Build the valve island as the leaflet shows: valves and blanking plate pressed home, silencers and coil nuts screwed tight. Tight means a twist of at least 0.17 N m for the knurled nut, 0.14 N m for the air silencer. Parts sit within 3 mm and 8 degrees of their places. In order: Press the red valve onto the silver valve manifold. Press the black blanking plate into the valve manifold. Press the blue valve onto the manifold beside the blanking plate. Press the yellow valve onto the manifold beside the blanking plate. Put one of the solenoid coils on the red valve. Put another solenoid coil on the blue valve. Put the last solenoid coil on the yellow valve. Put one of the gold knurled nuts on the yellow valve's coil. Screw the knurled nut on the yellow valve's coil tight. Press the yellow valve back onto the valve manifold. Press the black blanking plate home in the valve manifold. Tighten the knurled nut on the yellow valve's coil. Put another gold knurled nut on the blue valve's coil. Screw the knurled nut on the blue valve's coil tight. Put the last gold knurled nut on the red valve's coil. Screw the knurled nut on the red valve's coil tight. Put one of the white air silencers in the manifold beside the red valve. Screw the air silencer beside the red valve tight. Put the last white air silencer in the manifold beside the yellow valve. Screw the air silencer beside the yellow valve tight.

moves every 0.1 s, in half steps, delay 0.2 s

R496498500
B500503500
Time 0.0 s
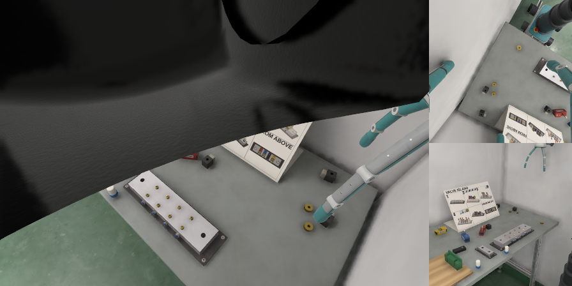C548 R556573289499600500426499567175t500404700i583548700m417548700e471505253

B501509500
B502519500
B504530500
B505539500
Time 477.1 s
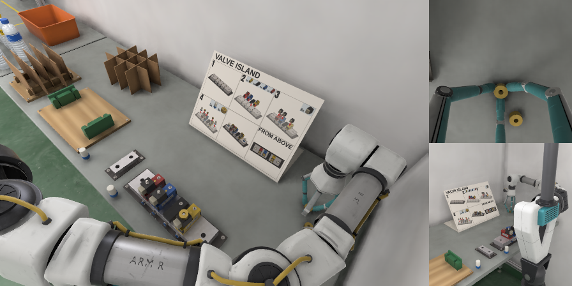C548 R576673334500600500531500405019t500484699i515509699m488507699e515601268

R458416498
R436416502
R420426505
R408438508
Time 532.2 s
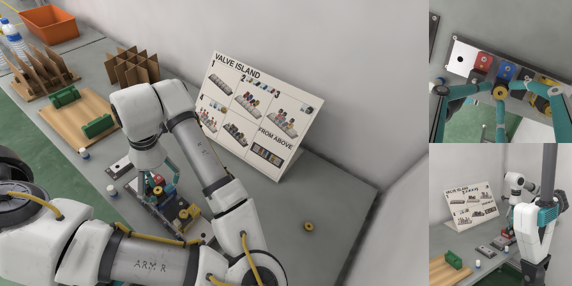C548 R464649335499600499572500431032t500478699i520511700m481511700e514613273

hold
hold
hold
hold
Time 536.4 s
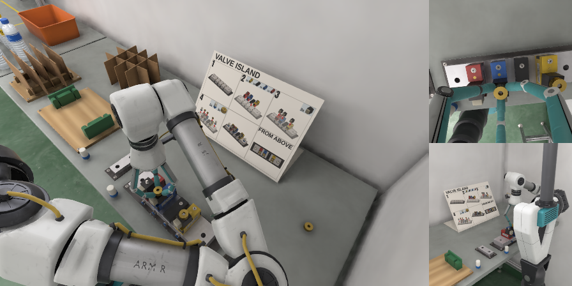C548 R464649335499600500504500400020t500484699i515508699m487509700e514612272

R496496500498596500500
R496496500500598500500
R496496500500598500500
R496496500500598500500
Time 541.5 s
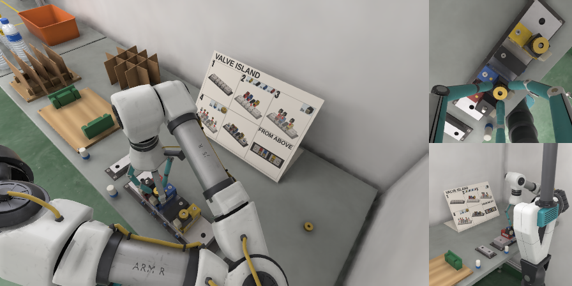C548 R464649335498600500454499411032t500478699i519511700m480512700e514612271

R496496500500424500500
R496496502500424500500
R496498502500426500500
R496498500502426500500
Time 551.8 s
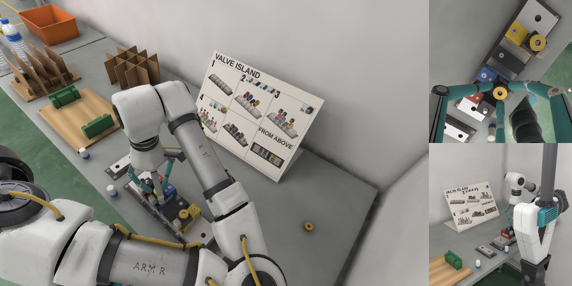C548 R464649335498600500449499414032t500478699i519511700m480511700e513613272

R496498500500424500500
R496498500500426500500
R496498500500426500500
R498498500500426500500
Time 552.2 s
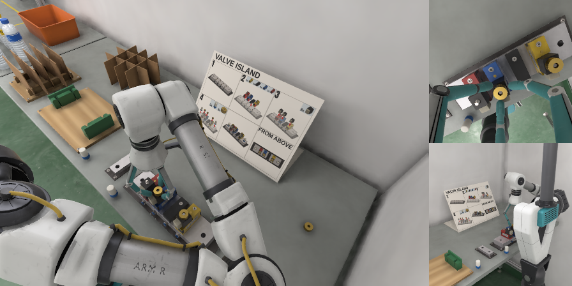C548 R464649335498600499493499400032t500478699i519511700m480511700e513614272

R496498500502424500500
R496498500502424500500
R496498500502424498500
R496496500500424498500
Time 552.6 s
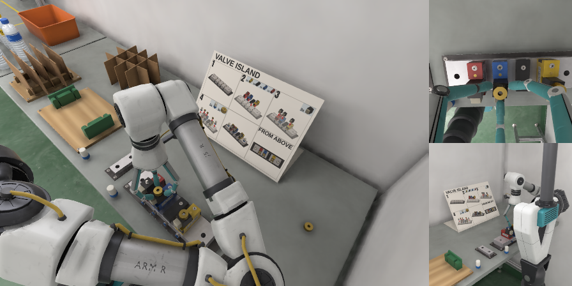C548 R464649335498600499539500408032t500478699i519511700m480511700e513615273

R496496500500426500500
R496498500500426500500
R496498500500440500500
R496498500500464500500
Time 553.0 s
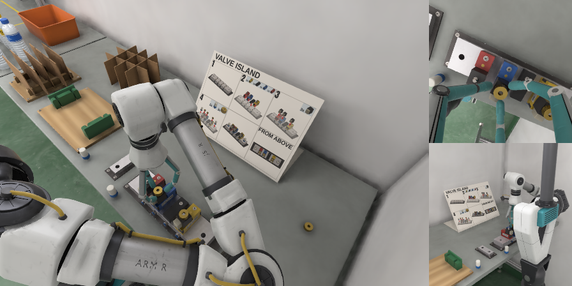C548 R464649335499600499576500435032t500478699i519511700m480511700e513616274

R498498500500486500500
R498498500
hold
hold
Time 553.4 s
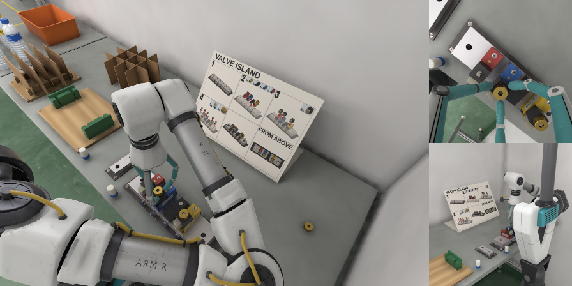C548 R464649335499600498585500448032t500478699i519511700m480511700e513616274

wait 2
Rt500504500i496497500m505497500
hold
Rt500504500i496497500m505497500
Rt500504500i496498500m501500499
Rt500499500i495498500
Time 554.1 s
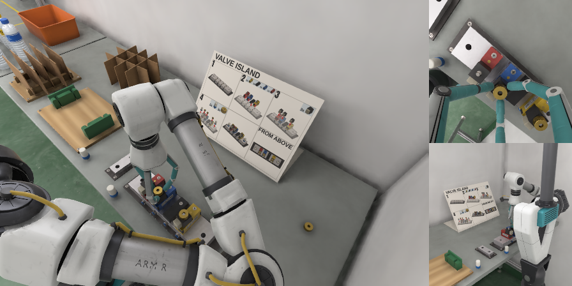C548 R464649335499600498585500448025t500481699i516509700m483510700e513616274

Rt500501500i497498499m505498499
Rt500505498i493495497m509495498
Rt500504499i495497498m506496499
Rt500504499i495497498m506496498
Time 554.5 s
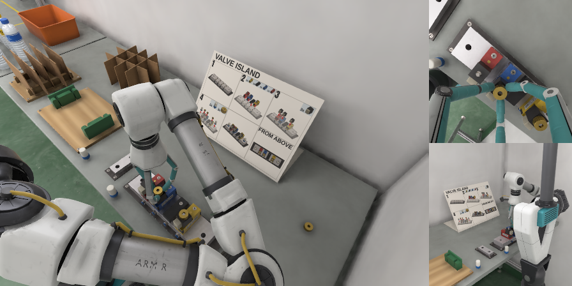C548 R464649336499600499585500448022t500482699i514508700m485509699e513616274

Rt500505499i494497498m506496498
Ri493496497m507496497
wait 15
R496498500500518500500
R496498500500548500500
R496498500500578500500
R496498500500592500500
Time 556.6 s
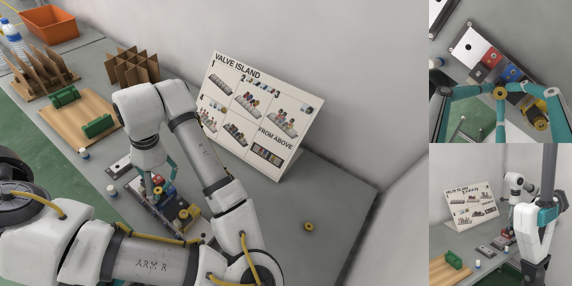C548 R464649335499600499582500443020t500483699i514507699m486509699e513616274

R496498500500596500500
R496498500498596500500i492498498m506494498
R496498500498598500500
R496498500498598500500
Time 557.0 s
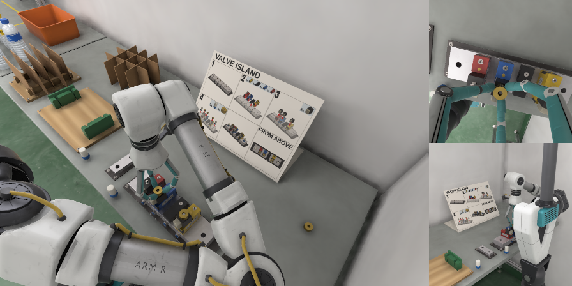C548 R464649335498600499540500408020t500483699i514507699m486509699e513614273

R496498500500598498500
R496498500500596498500
R496496500500596500500
R496496500500598500500
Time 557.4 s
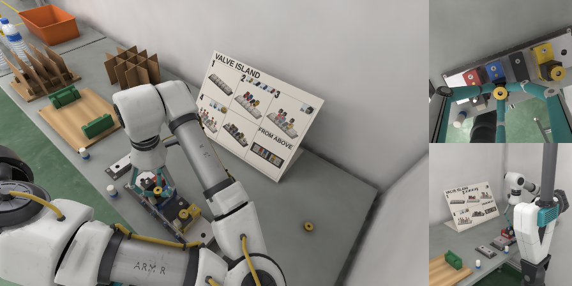C548 R464649335498600500481499402020t500483699i514508699m486509699e513613272

R496498500500598500500
R496498500498598500500
R496498500498596500500
R496498500500596500500i490500498
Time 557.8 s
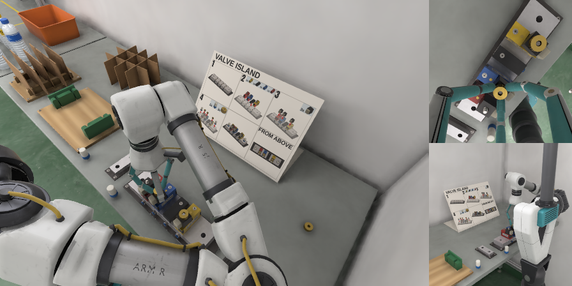C548 R464649335498600501429499429021t500483699i515507699m486509699e514612271

R496498500500596500500
R496498500500598500500
R496498502500598500500
R496498502500598500500
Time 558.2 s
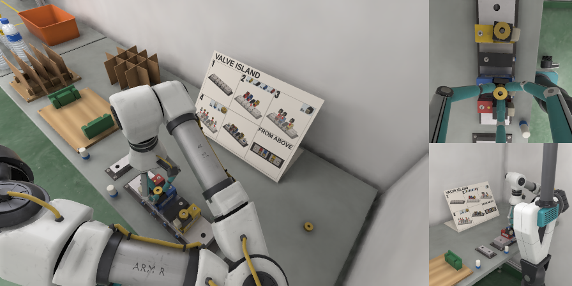C548 R464649335499600501402499481020t500483699i514508699m486509699e514611271

R496496500500598500500
R496496500500580500500t500505498i490498497m508493497
R496496500500548500500t500504498i491498497m507494497
Rt500504499
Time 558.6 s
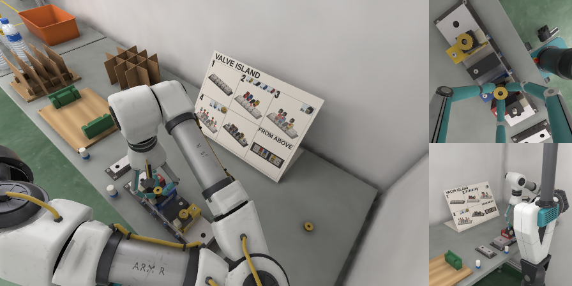C548 R464649335500600502408499540020t500483699i514508699m486509699e514611271

hold
Rt500504499
hold
Rt500502500i496499499m504497499
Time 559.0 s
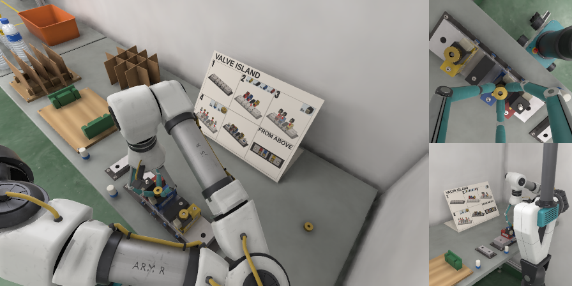C548 R463649335500600502415499552023t500482700i515508700m484509700e514611271

Rt500500501i500499500m500500501
Rt500499500i501501500m499500500
Rt500498500i501501500m499501500
Rt500498499i501502499m498501499
Rt500497500i502501500m497501500
Ri503502500m497502500
Rt500498500
Ri502501500
Rt500499500
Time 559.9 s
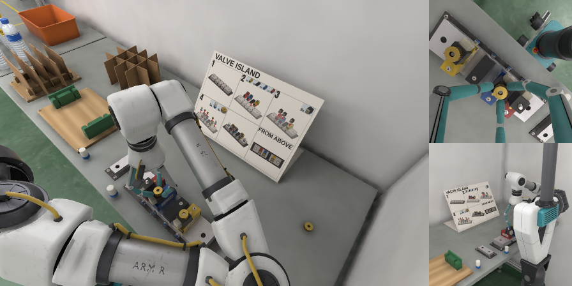C548 R463649335500600502415499552030t500479699i518510699m481511700e514611271

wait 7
R496496500
R496494500e501488486
hold
R498494502
hold
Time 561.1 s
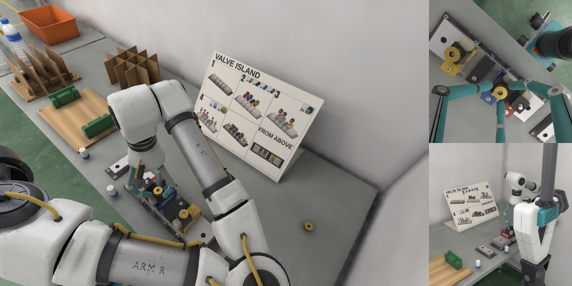C548 R463648335500600502415499552032t500478699i519511699m481511700e514609271

hold
R496498500
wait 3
R496498498
hold
hold
R496498500
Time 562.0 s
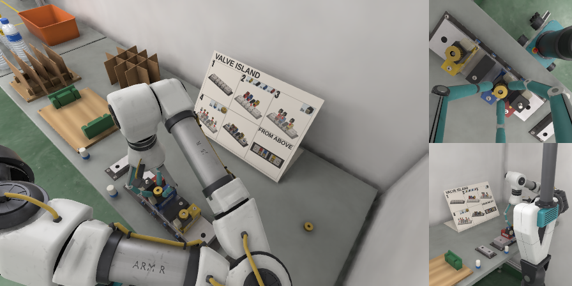C548 R463648335500600502415499552032t500478699i519511699m481511700e514609271

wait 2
Re498486482
Re500468474
Re499454468
Re499450468
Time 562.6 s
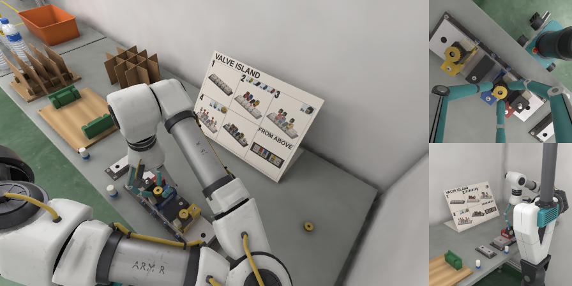C548 R463648335500600502415499552032t500478699i519511699m481511700e515607270

R496498500e499450468
Re497452470
Re495454470
hold
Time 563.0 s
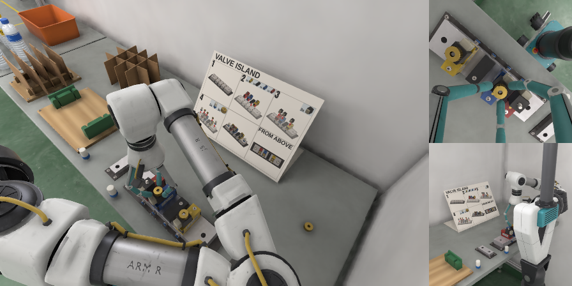C548 R463648335500600501415499552032t500478699i519511699m481512700e515598267

hold
hold
hold
hold
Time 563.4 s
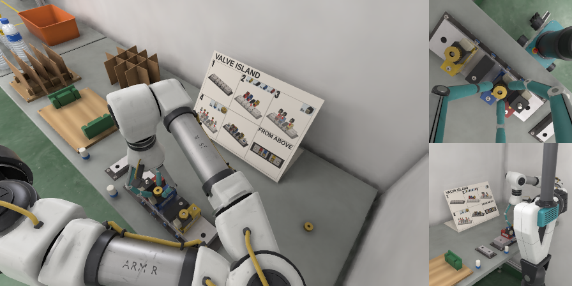C548 R463648335500600502415499552032t500478699i519511699m481511700e515595266

Rt500502500i498499500m503498500
Rt500505500i496498500m505497500
Ri496498500
Rt500505500i496498500m505497500
Rt500499500i496497500m505497500
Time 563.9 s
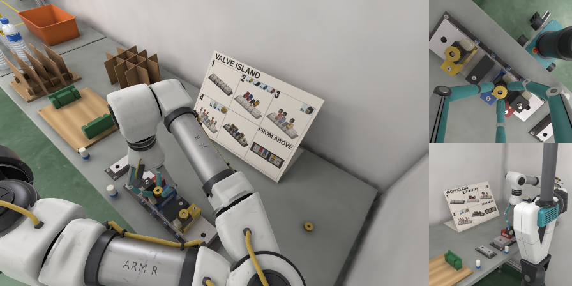C548 R463648335500600502415499552024t500482699i516509699m485509700e515595266

Rt500499500i496497500m501499499
Rt500504499i496498499m505497498
Rt500510497i491495496m510494495
Rt500508498i493497497m509495497
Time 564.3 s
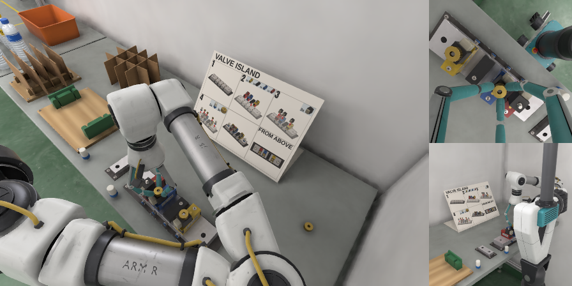C548 R463648335500600502415499552022t500481700i514508700m486508700e515595266

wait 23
Rt500503499i497498499m504497499
Rt500499500i500500501m500500501
Ri501500500m499500500
Rt500498500i501501500m499501500
Rt500498500i502501499m498501499
Rt500497500i503502500
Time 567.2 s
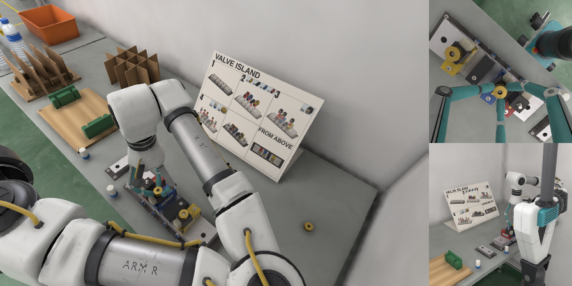C548 R463648335500600502415499552024t500481699i515509700m484509700e515595266

Rt500499500m497502500
Rt500499500i502501500m498501500
hold
hold
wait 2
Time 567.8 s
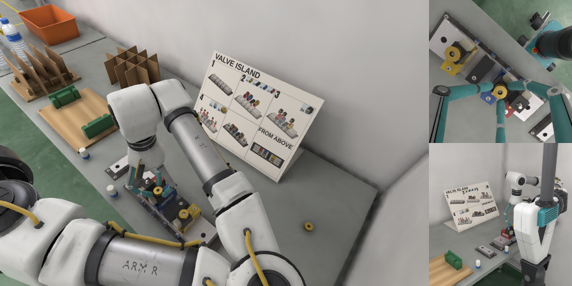C548 R463648335500600502415499552030t500478699i519511699m482511700e515595266

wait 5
R496498500500486500500
R496498500500462500500
R496498500500440498500
R498498500500428498500
R498498500500424498500
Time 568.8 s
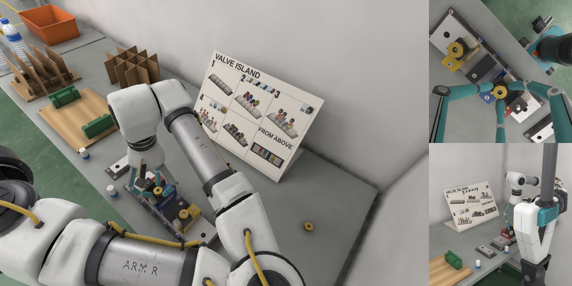C548 R463648335500600502406499535030t500478699i519511699m482511700e515595266

R498498500500424500500
R496498500500424500500
R496498500500426498500
R496498500500426498500
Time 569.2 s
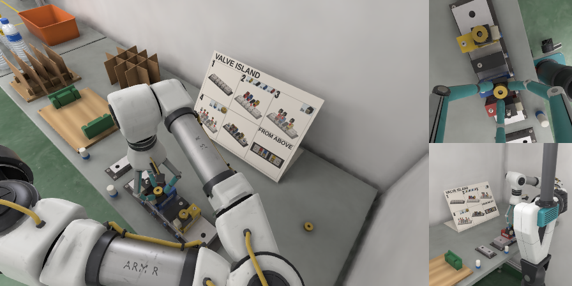C548 R464648335499600501401499489030t500478699i519511699m482511700e515596266

R496498500500426498500
R496498500500424500500
R496498500500424500500
R496498500500424498500
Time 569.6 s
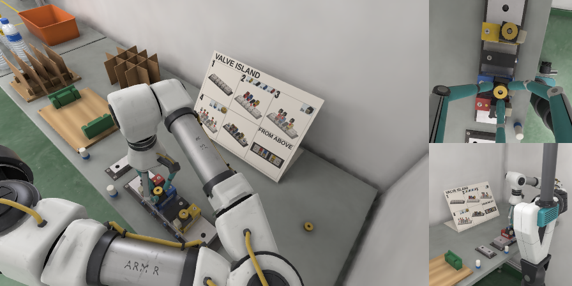C548 R464648335499600501416500446030t500478699i519511699m482511700e515597266

R496498500502426498500
R496498500502426498500
R498498498500426500500
R498498498500424500500
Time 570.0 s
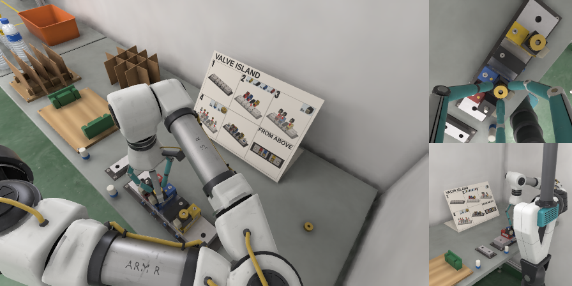C548 R464648335500600501449501414030t500478699i519511699m482511700e515598266

R498498500500424498500
R496496500500424498500
R496496500500424498500
R496498500500426500500
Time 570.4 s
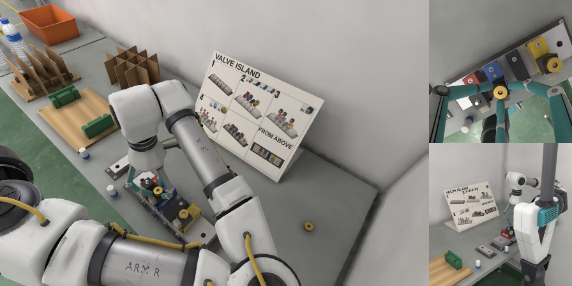C548 R464648335500600501493501400030t500478699i519511699m482511700e515599267

R496498500500426500500
R496498500500426498500
R496498502500424498500
R496498500500424498500
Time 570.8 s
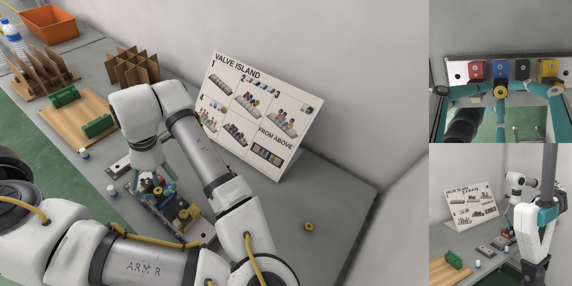C548 R464648335500600501539501408030t500478699i519511699m482511700e515601267

R496498500500424500500
R496498500500426500500
R496498500500440500500
R496498500500464498500
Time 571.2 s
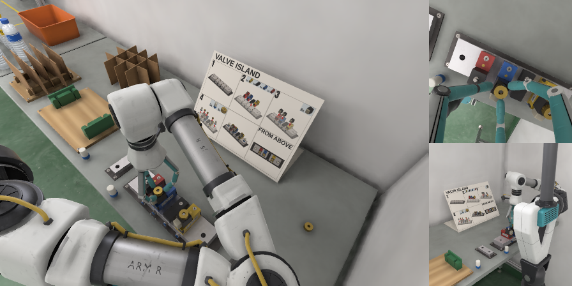C548 R464648335500600501576500435030t500478699i519511699m482511700e515602268

hold
R496498500500496500500
hold
hold
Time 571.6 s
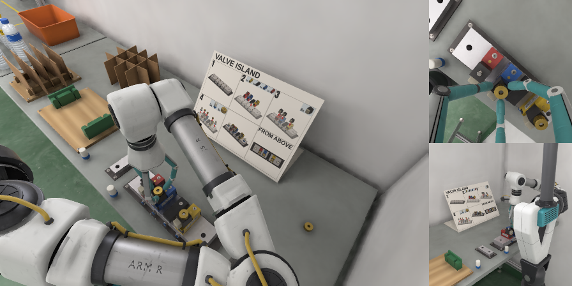C548 R464648335500600500585500448030t500478699i519511699m482511700e515602269

R498496500
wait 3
Rt500503500i498499500m503498500
Rt500505500i496497500m505497500
Rt500505500
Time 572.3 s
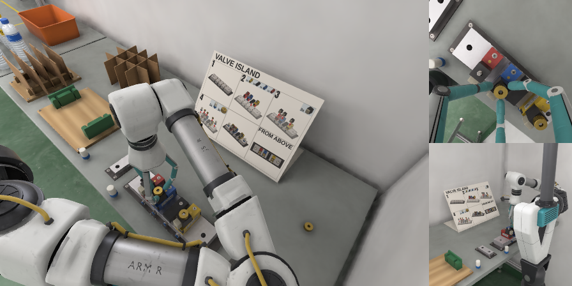C548 R464648335500600501586500448030t500479699i519511699m482511700e515602268

Rt500505500i496498500m505497500
Rt500501500i499500500m502499500
Rt500505498i493496497m507496497
Rt500508497i489494496m512493495
hold
R496498500
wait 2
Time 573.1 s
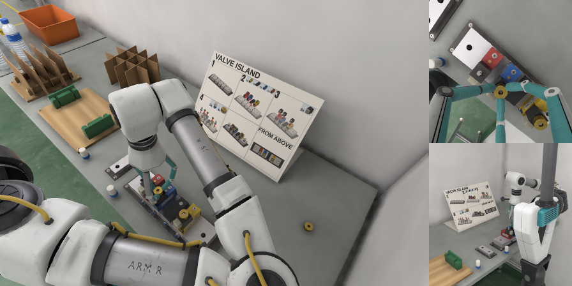C548 R464648335500600500585500448020t500484699i515508699m486508700e515602268

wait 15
R496498500500508500500
R496498500500520500500
R496498500500530500500
R496498500500536500500t500506498i491496497m508494497
R496498500500538500500t500505499i493497498m507495498
R496498500500538500500
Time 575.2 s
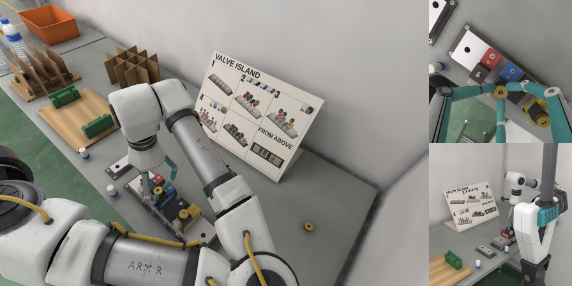C548 R464648335500600500578500438020t500484699i515508699m486509700e515602268

R496498500500538500500m507494497
R496498500500538500500i492497497
R496498500500538500500
R496498500500538500500
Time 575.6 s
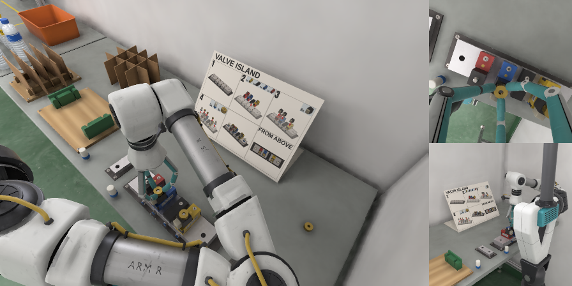C548 R464648335500600500562501421020t500484699i515508699m486509700e515602268

R498498500500536500500
R498498500500536500500
R496498500500538500500
R496498500500538500500
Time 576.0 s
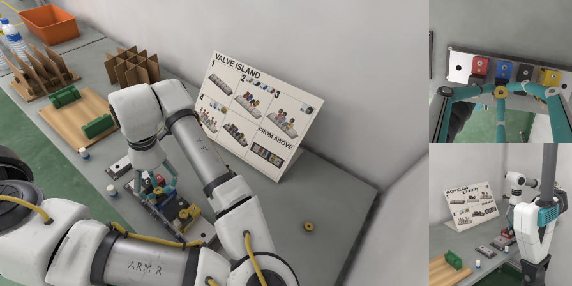C548 R464648335500600501542501409020t500484699i515508699m486509699e515602268

R496498500500538500500
R496498500500538500500
R496498500500538500500
R496498500500536500500
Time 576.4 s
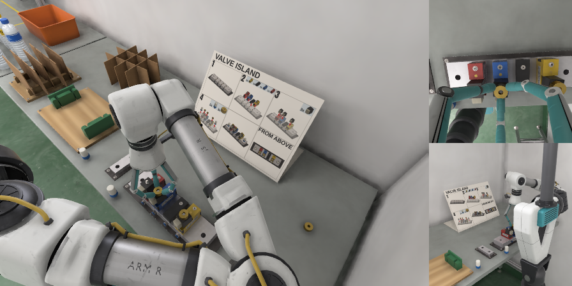C548 R464648335500600501520501402020t500484699i515508699m486509699e515602268

R496498500500530500500
hold
hold
hold
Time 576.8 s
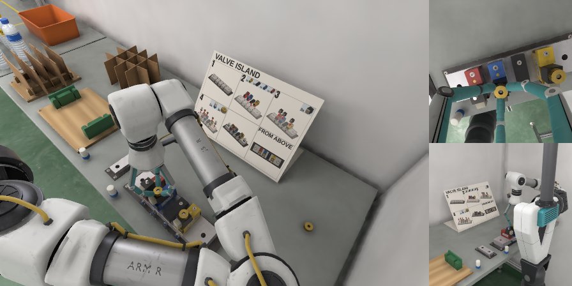C548 R464648335500600501499501400020t500484699i515508699m486508699e515601268

hold
R496498500500518500500
R496498500500546500500
R496498500500574500500
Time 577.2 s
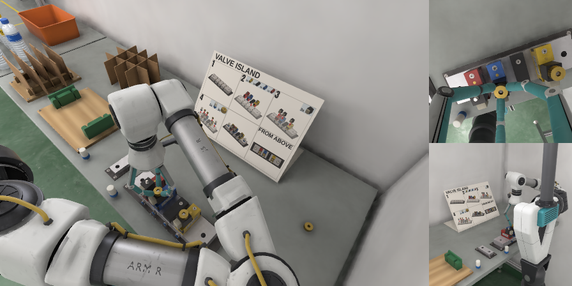C548 R464648335500600501496501400020t500484699i515508699m486508699e515601268

R496498500500586500500
R496498500500590502500
R498498500500590502500
R498498500500590502500
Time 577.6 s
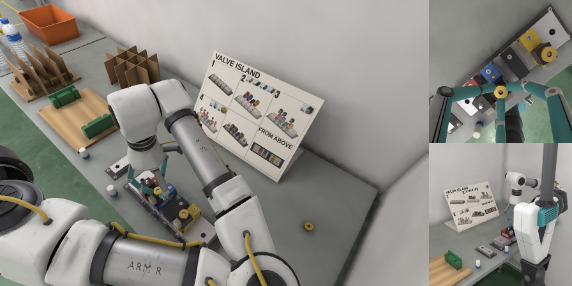C548 R464648335500600501450501414020t500484699i515508699m486508699e515601268

R496498500500590500500t500506498i492498499m506494498
R496498500500590500500
R496496500500590500500
R496498500500592502500
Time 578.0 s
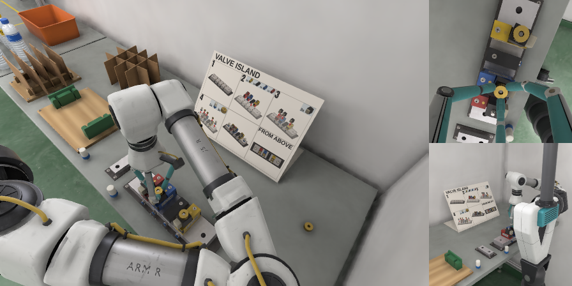C548 R464648335500600502412501453020t500484699i515509700m486508700e515601267

R496498500500592502500
R496498500500592502500
R496498500500590502500
R496498500500590502500i493497497m508495497
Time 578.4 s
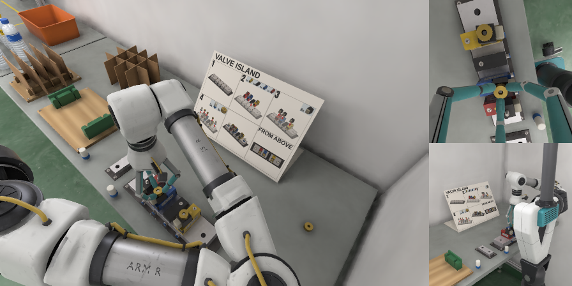C548 R464648335500600502400500508020t500484699i514509700m486508700e515600267

R496498500500574500500
R496498500500544500500
hold
hold
